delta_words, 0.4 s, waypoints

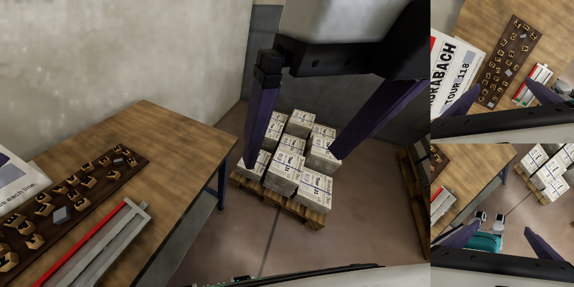R 117 159 135, 0 100 0, 99 0 12, 128. L -485 218 159, 0 100 0, 99 0 12, 128. Base. Camera 465, 0 72 70, 100 0 0

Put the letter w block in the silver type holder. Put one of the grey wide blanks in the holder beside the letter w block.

R near 1 tipaway 0 L near 1 tipaway 0 B520500502
